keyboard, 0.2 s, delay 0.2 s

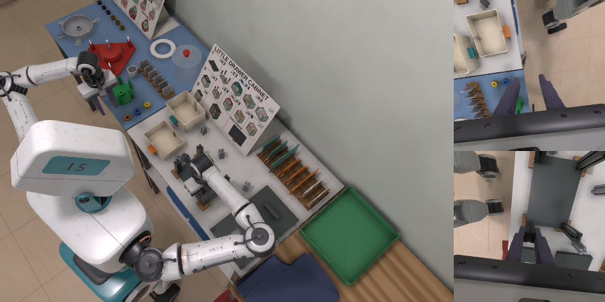R -28 1277 464, 0 100 0, 78 0 63, 21. L -406 1155 764, 0 100 0, -78 0 -63, 44. Base. Camera 1402, 4 89 45, 100 -5 0

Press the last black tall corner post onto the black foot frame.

R> d1 f5 x21
